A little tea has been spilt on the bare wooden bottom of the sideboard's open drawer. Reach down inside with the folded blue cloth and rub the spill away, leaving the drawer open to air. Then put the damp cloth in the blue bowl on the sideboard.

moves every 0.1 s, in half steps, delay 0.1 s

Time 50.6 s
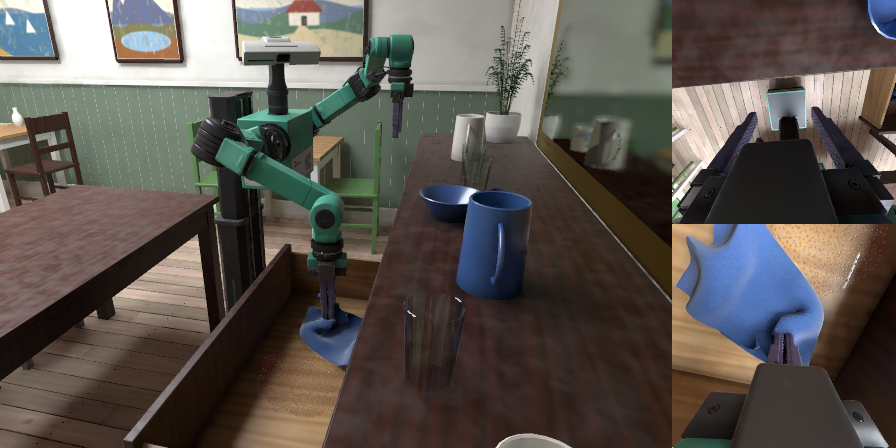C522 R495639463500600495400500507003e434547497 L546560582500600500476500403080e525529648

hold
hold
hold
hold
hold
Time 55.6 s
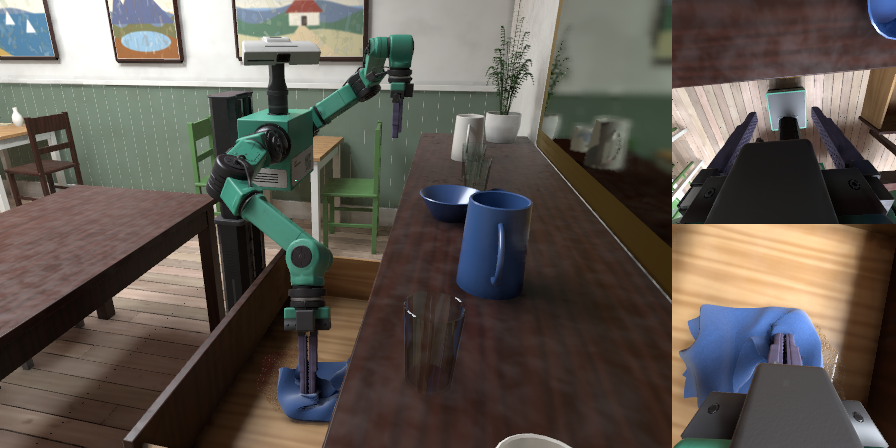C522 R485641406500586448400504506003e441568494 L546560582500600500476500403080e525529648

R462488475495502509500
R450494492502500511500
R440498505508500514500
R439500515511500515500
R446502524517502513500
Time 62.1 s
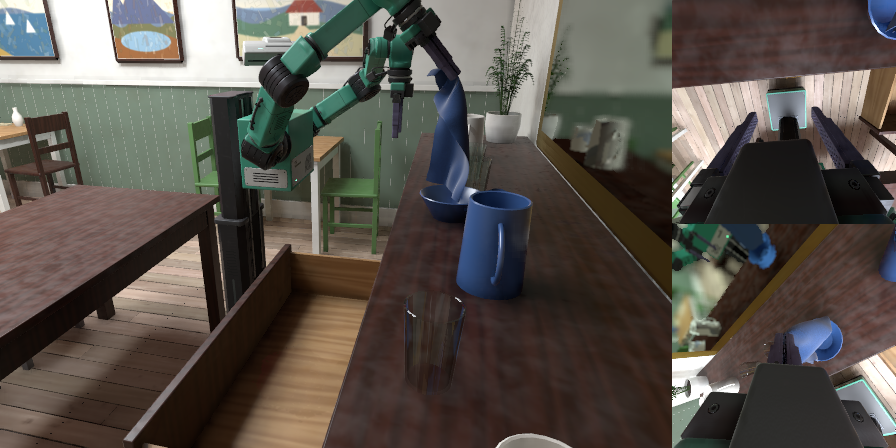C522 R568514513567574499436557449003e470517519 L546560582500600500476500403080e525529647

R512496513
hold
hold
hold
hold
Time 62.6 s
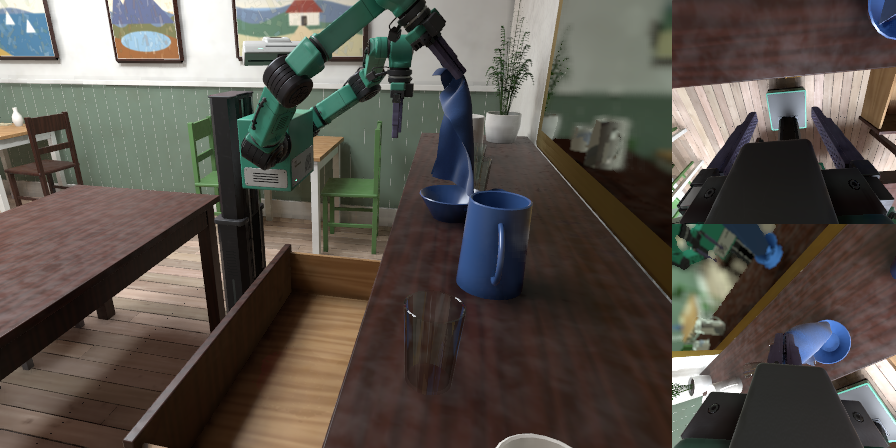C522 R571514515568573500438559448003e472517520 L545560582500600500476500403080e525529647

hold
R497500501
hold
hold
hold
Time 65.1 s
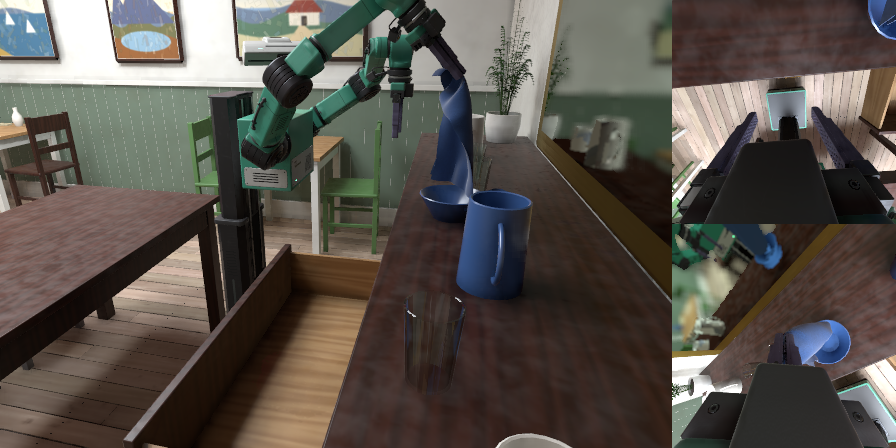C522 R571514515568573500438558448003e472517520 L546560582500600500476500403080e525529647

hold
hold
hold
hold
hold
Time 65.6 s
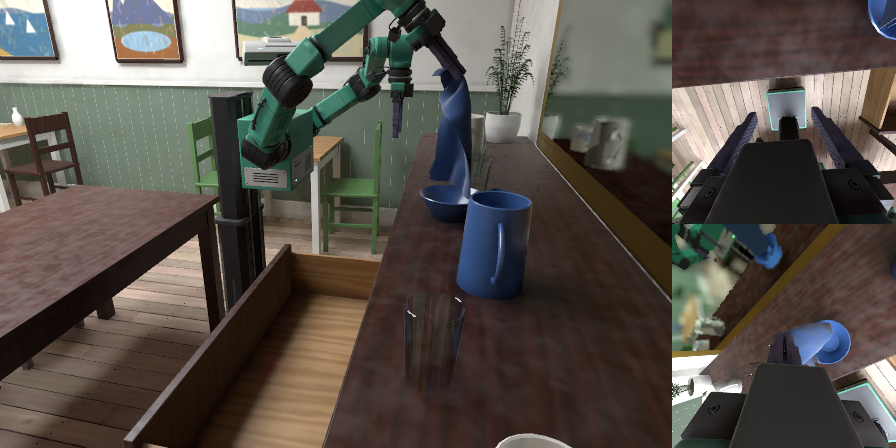C522 R571514515568573500438558448003e472517520 L546560582500600500476500403080e525529647

hold
hold
hold
hold
hold
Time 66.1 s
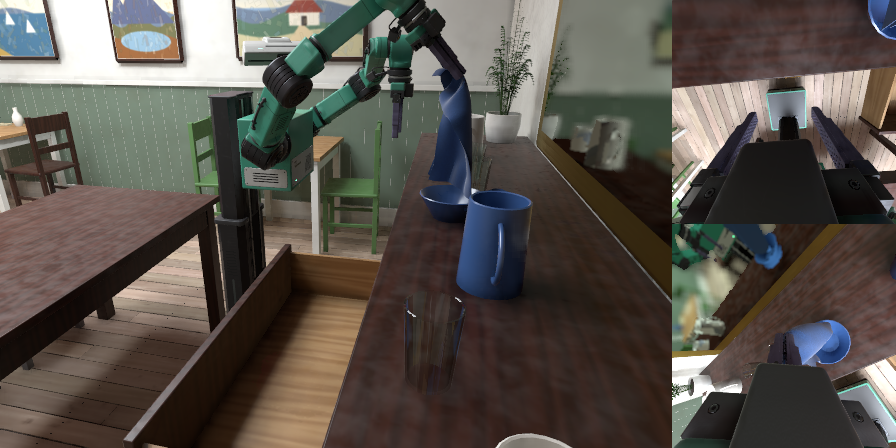C522 R571514515568573500438558448003e472517520 L546560582500600500476500403080e525529647

hold
hold
hold
hold
hold
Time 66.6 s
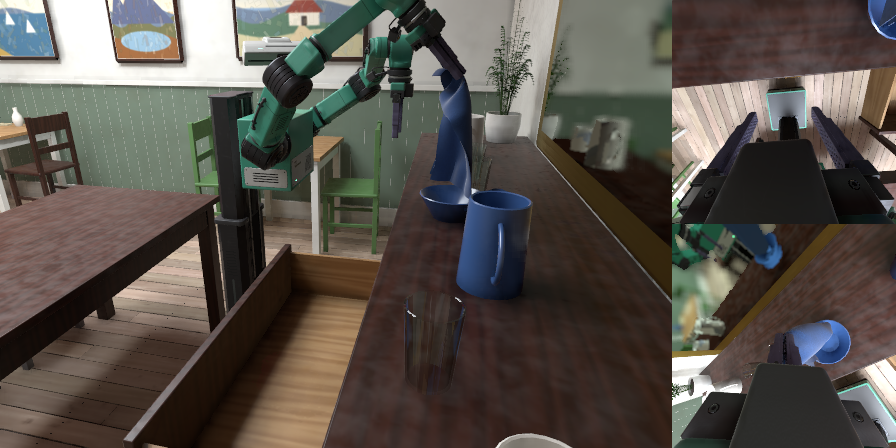C522 R571514515568573500438558448003e472517520 L546560582500600500476500403080e525529647

hold
hold
hold
hold
hold
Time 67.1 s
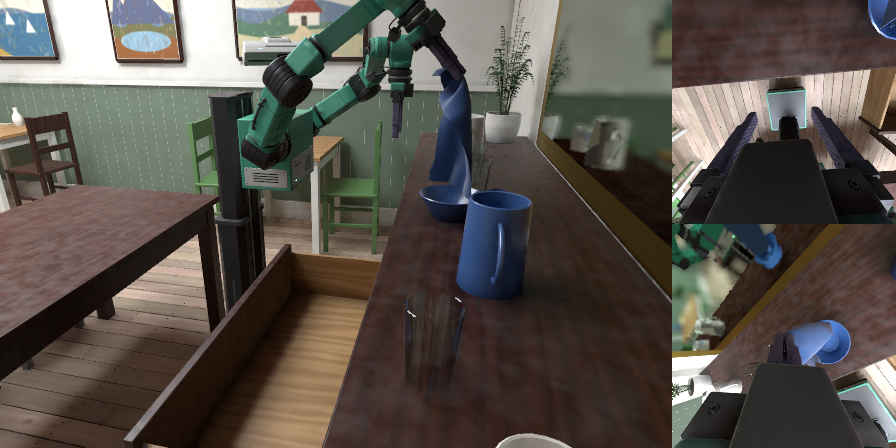C522 R571514515568573500438558448003e472517520 L546560582500600500476500403080e525529647

R503498497498500499500
R509502488e522512500
R513504483e534526494
R514506480e548538491
R510508480500502500500e537530493
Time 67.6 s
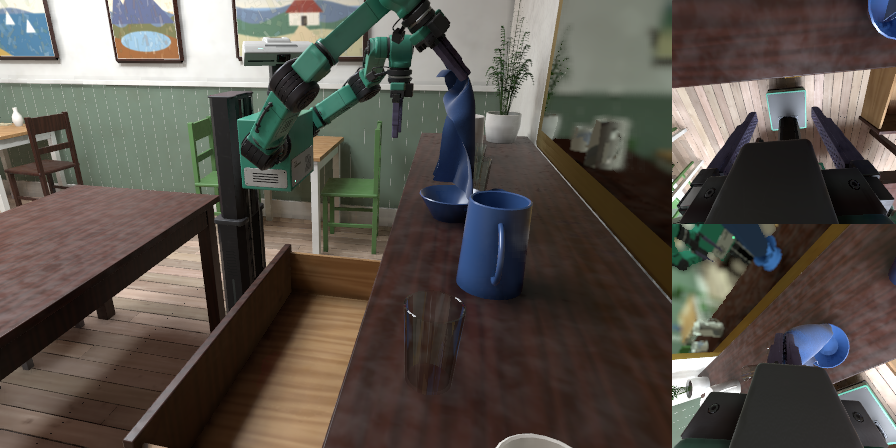C522 R574515511568573500438558448003e479523519 L546560582500600500476500403080e525529647

R504510484e514510497
Re504500501
R494496504500500500500
R494496504
hold
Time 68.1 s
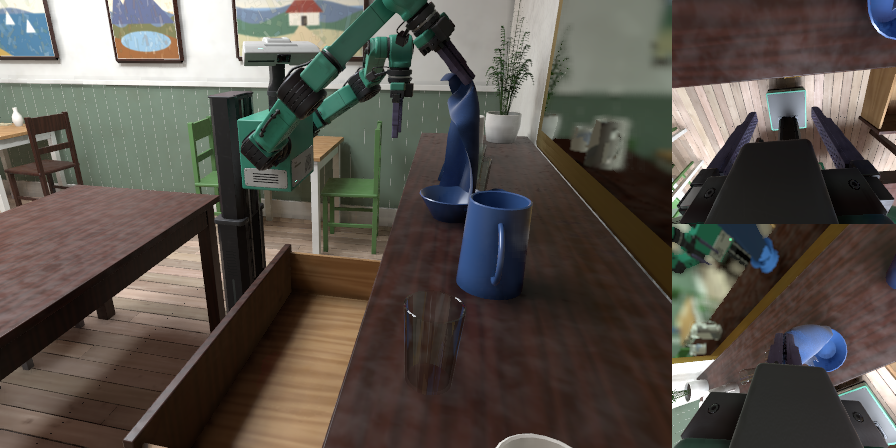C522 R574517508568574499437558448003e480524519 L545560582500600500476500403080e525529647

hold
hold
hold
hold
hold
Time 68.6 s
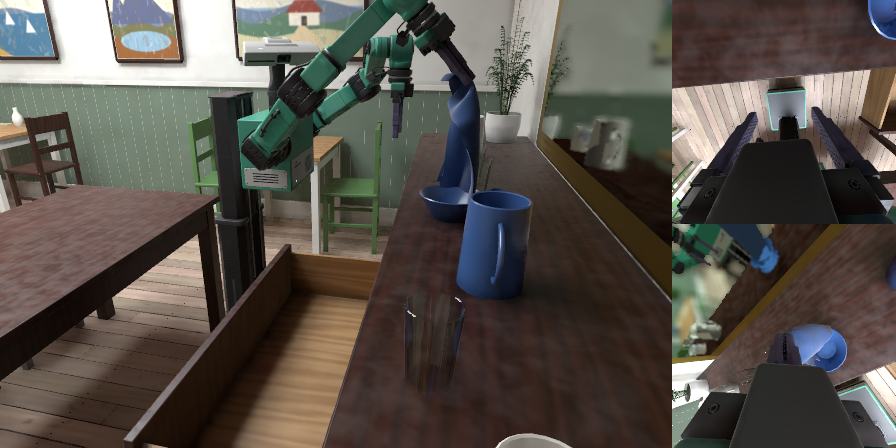C522 R574517508568574499437558448003e480524519 L546560582500600500476500403080e525529647

hold
hold
hold
hold
hold
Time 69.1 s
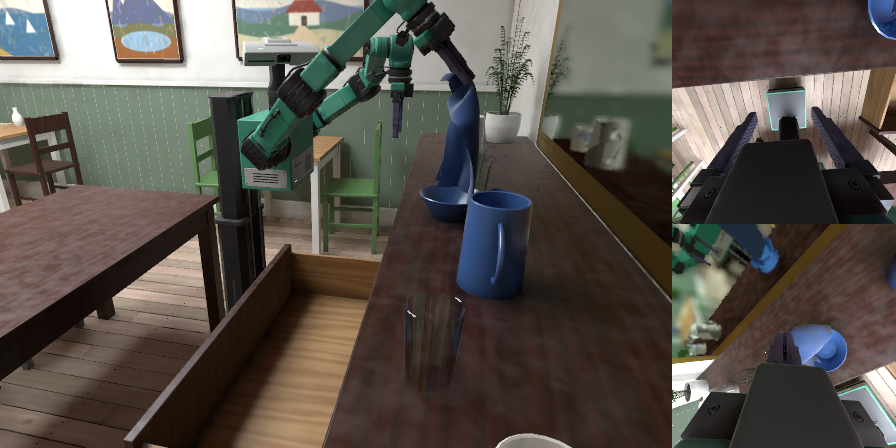C522 R574517508568574499437558448003e480524519 L546560582500600500476500403080e525529647

hold
hold
hold
hold
hold
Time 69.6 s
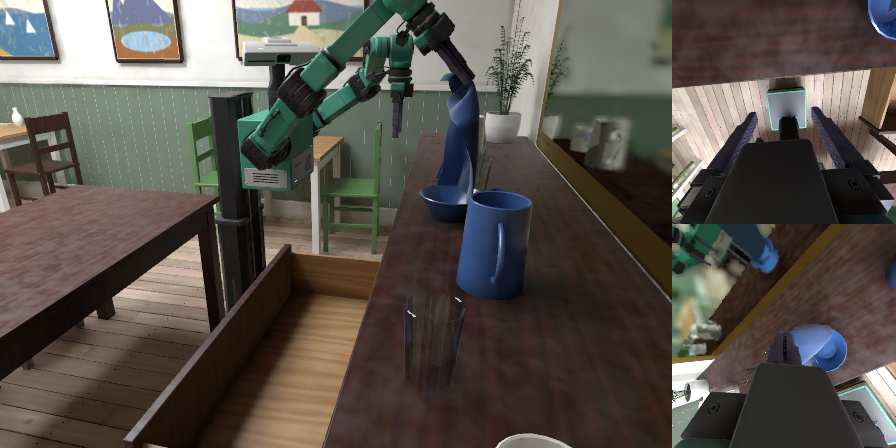C522 R574517508568574499437558448003e480524519 L546560582500600500476500403080e525529647

hold
hold
hold
hold
hold
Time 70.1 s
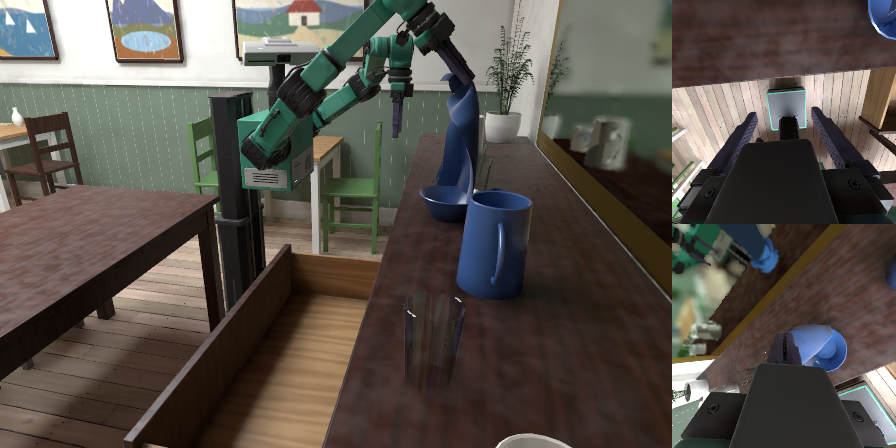C522 R574517508568574499437558448003e480524519 L546560582500600500476500403080e525529647

hold
hold
hold
hold
hold
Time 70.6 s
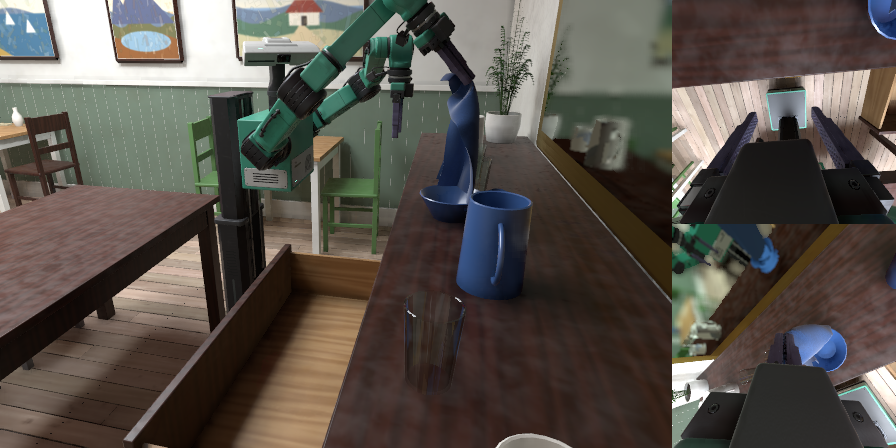C522 R574517508568574499437558448003e480524519 L546560582500600500476500403080e525529647

hold
hold
hold
hold
hold
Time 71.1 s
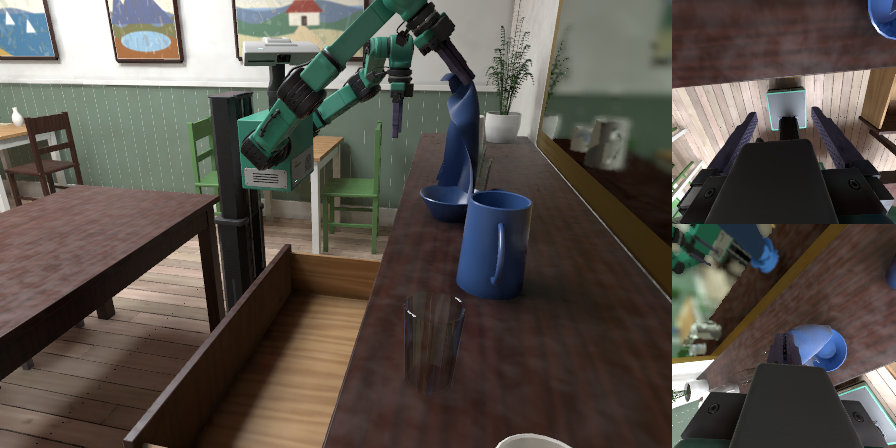C522 R574517508568574499437558448003e480524519 L546560582500600500476500403080e525529647

hold
hold
R497504503
R497512503497498501500
R496522500
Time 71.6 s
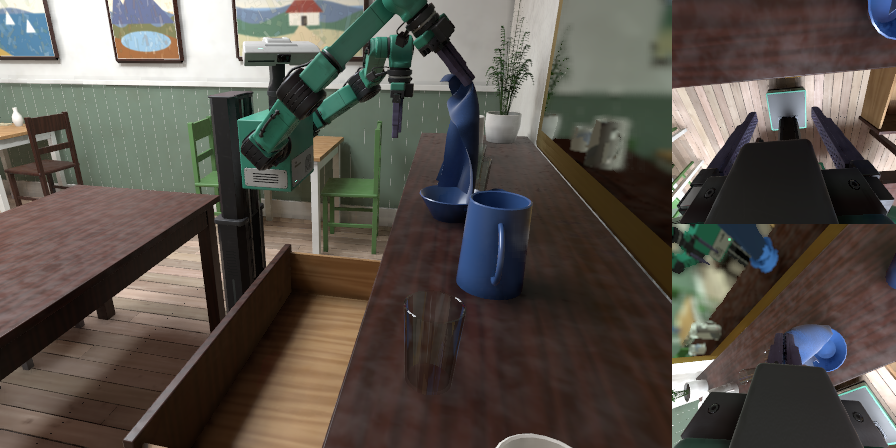C522 R574518508567574499437557448003e479525517 L546560582500600500476500403080e525529647

R495532502499500502500
R496542500
R497552501499500502500
R497562507499500504500
R496568516498500506500
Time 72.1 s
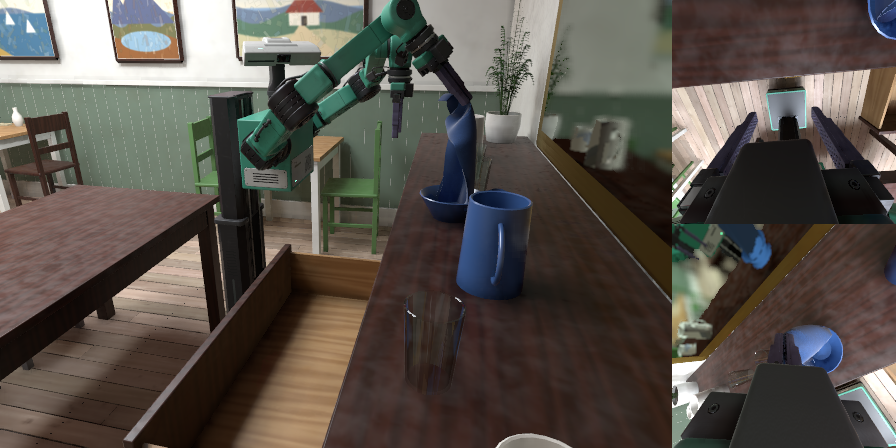C522 R574531508566575497435555447003e474531509 L546560582500600500476500403080e525529647

R496574518497500507500
R494576517499500508500
R492576516499500508500
R492576516498500510500e489510489
R492574516500500513500e493502495
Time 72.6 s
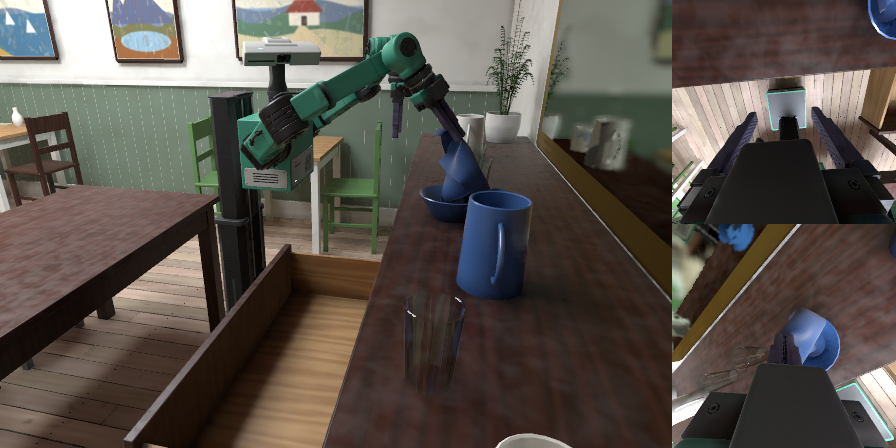C522 R573551512561579496431550447003e471536504 L546560582500600500476500403080e525529647

R492574514500500513500
R496574511500500513500
R496570509500500513500e507500503
R497562507500500513500
R496554505500500511500
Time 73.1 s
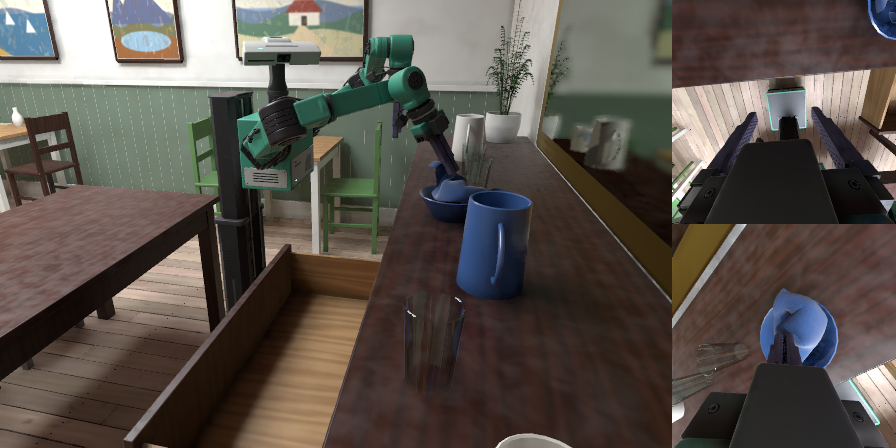C522 R572573515550587495425540447003e470538503 L546560582500600500476500403080e525529648

R496546505500500511500
R496538505499500508500
R496530505499500508500e510494508
R499522504500502506500e509490510
R499514504e508494507
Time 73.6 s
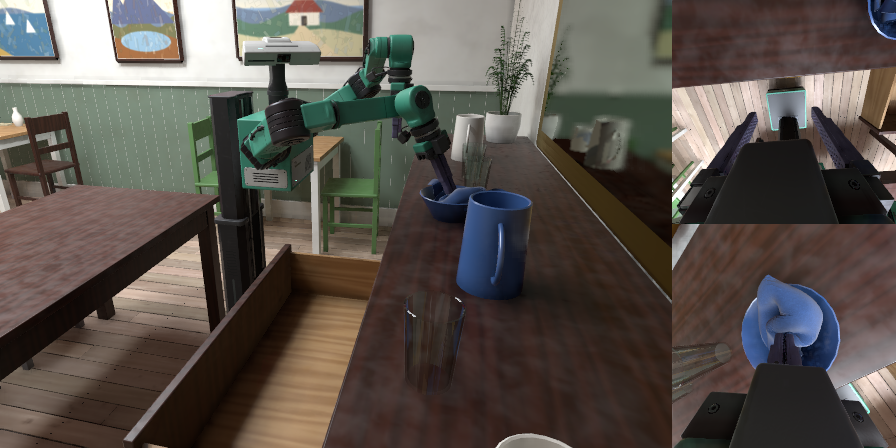C522 R572584515542590495422534447003e473538504 L546560582500600500476500403080e525529647

R499506504499500502500e506500502
R497502501e506500502
hold
hold
hold
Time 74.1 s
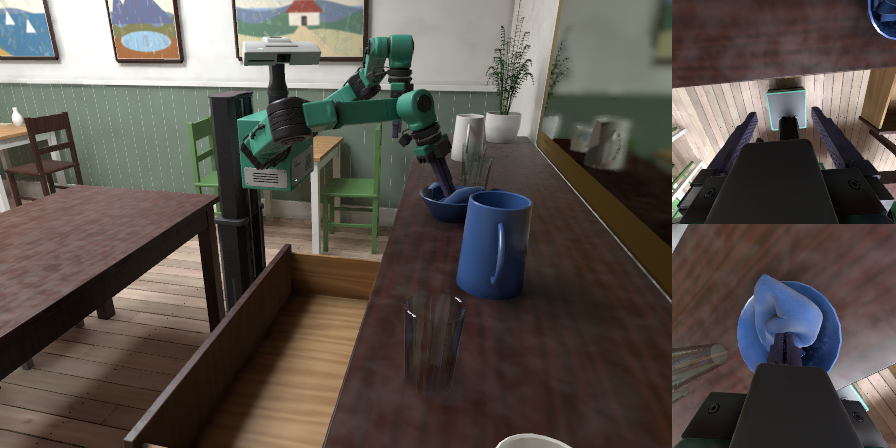C522 R572585515542591495422533447003e473537504 L546560582500600500476500403080e525529648

hold
R499498504500500500525
hold
R497498501
hold
